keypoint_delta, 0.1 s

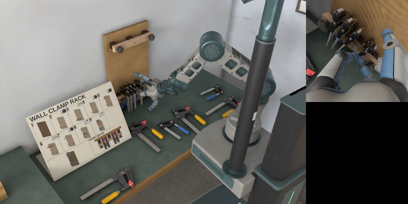R -44 984 1363, -54 57 62, 75 0 66, 0, tips 0 -6 156, 98 0 156, 0 7 158, -97 0 156. Base. Camera 1119, 0 61 79, 100 0 0

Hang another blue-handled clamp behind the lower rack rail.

R503499503497500497503500503t500520487i500500500m500468476r501500500 B500500500
